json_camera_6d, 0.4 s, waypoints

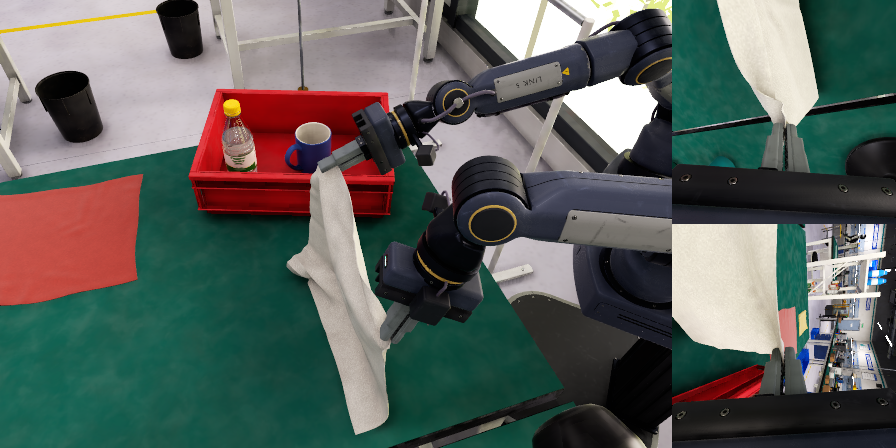R -14 -94 831, -89 46 9, -36 -54 -76, 2. L 70 133 631, -35 70 62, 93 31 17, 2. Camera 791, 1 -67 -75
{"right": {"position": [-0.014, -0.094, 0.831], "rotation": [0.298, 0.709, -0.639, -0.358, -0.538, -0.763], "gripper": 0.002}, "left": {"position": [0.070, 0.133, 0.631], "rotation": [0.076, -0.642, 0.763, 0.934, 0.314, 0.172], "gripper": 0.002}}

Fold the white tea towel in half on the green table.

{"right": {"position": [0.008, -0.085, 0.854], "rotation": [0.298, 0.710, -0.638, -0.362, -0.535, -0.764], "gripper": 0.003}, "left": {"position": [0.092, 0.144, 0.654], "rotation": [0.078, -0.644, 0.761, 0.934, 0.313, 0.169], "gripper": 0.004}}
